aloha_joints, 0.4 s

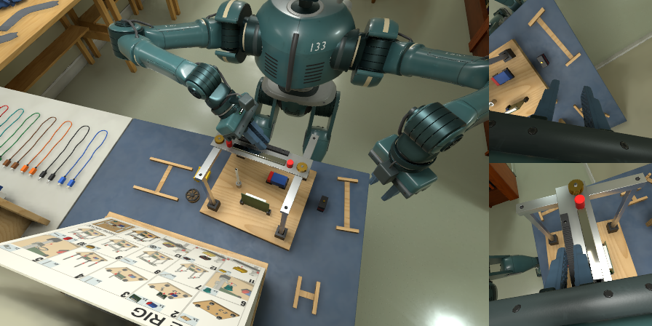R joints 111 43 -94 114 -61 52 -17, 402 -9 254, 7 66 -75, 100 -10 0, 11. L joints 124 53 -105 96 -69 100 -4, 450 278 262, 0 0 -100, 73 69 0, 33. Torso joints 345. Base. Camera 775 105 805, -47 -22 -86, -32 94 -6
[2.165, 0.922, -1.832, 1.682, -1.198, 1.747, -0.065, 0.30, 1.946, 0.746, -1.645, 1.994, -1.059, 0.915, -0.290, 0.10, 0.345, 0.000, 0.000, 0.000]

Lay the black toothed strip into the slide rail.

[2.165, 0.921, -1.832, 1.681, -1.198, 1.747, -0.066, 0.30, 1.949, 0.743, -1.648, 1.995, -1.064, 0.918, -0.285, 0.19, 0.345, 0.000, 0.000, 0.000]
